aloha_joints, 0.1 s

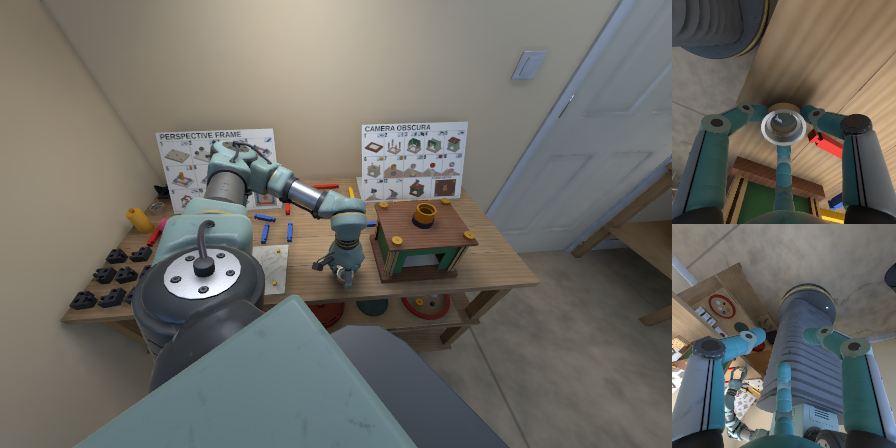R joints 4 124 -7 108 -67 90 -20, 336 -427 322, 0 29 -96, -100 0 0, 49, tips 0 -33 147, 28 16 147, -28 16 146. L joints 73 70 -98 130 -137 90 152, 332 325 26, 0 0 -100, -43 90 0, 43, tips 0 29 146, 26 -15 146, -25 -15 146. Torso joints 326. Base. Head 50 45. Camera 76 62 603, 45 54 -71, 77 -64 0
[1.269, 1.226, -1.705, 2.277, -2.397, 1.579, 2.648, 0.30, 0.000, 0.029, 0.146, 0.026, -0.015, 0.146, -0.025, -0.015, 0.146, 0.063, 2.162, -0.128, 1.878, -1.175, 1.562, -0.341, 0.35, 0.000, -0.033, 0.147, 0.028, 0.016, 0.147, -0.028, 0.016, 0.146, 0.326, 0.000, 0.000, 0.000, 0.871, 0.784]

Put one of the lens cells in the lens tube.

[1.319, 1.239, -1.709, 2.297, -2.369, 1.609, 2.633, 0.20, 0.000, 0.016, 0.142, 0.009, -0.005, 0.140, -0.009, -0.005, 0.139, 0.062, 2.156, -0.133, 1.885, -1.180, 1.551, -0.333, 0.35, 0.000, -0.032, 0.147, 0.028, 0.016, 0.147, -0.028, 0.016, 0.146, 0.330, 0.000, 0.000, 0.000, 0.871, 0.784]
